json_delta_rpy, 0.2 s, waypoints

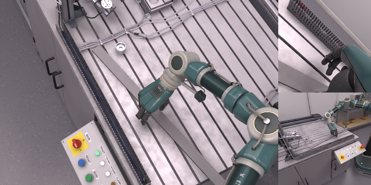R 270 -584 31, 1 0 -100, 59 81 1, 51, tips 15 10 125, 22 86 127, 5 64 118, -10 40 66, -21 39 60. Camera 215 21 1366, 8 -44 -89, -95 -29 6

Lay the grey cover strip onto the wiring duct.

{"arm": {"position": {"x": -0.1, "y": -0.1, "z": 0.0}, "grip": 0.72, "thumb": {"thumb_x": 0.1, "thumb_y": -21.4, "thumb_z": -1.6}, "index": {"index_x": -6.1, "index_y": 19.1, "index_z": -2.8}, "middle": {"middle_x": 0.5, "middle_y": -21.1, "middle_z": -40.5}, "ring": {"ring_x": -0.1, "ring_y": 0.0, "ring_z": -0.3}, "little": {"little_x": 0.4, "little_y": 0.0, "little_z": 0.2}}}
